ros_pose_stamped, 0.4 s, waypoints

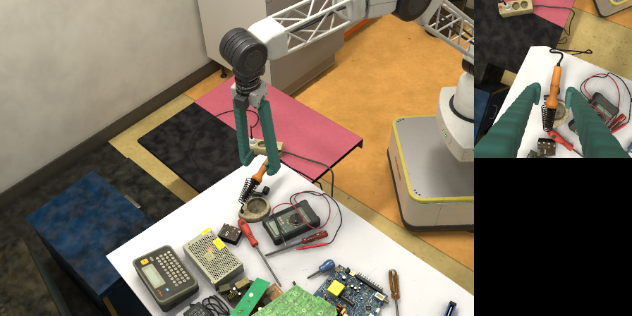R 908 556 137, -3 -4 -100, -87 49 0, 59. Camera 819 1597 1275, 10 -68 -73, -99 -4 -10
pose: {position: {x: 0.9078, y: 0.5562, z: 0.1368}, orientation: {x: 0.503, y: -0.864, z: 0.011, w: 0.022}}
gripper: {position: 0.0593}

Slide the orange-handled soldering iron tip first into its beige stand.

pose: {position: {x: 0.9075, y: 0.5579, z: 0.2052}, orientation: {x: 0.503, y: -0.864, z: 0.012, w: 0.023}}
gripper: {position: 0.0761}
